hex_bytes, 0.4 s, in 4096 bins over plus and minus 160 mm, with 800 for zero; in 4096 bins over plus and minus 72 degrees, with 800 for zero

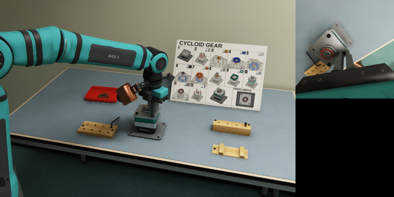R 17 640 1012, 0 100 0, 77 -1 -64, 9. Camera 749, 0 49 87, 100 1 0

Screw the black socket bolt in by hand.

7FA80080280A805805C89
